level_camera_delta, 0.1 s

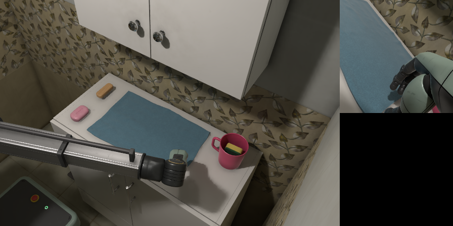R 50 1034 617, 9 99 9, 12 -10 99, 32, tips 15 23 124, 24 70 126, 6 70 125, -10 40 66. Camera 1098, 2 76 65, 100 -2 0

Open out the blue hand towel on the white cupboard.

R494500484499490501501t500500500i500500500m500500500r500501500
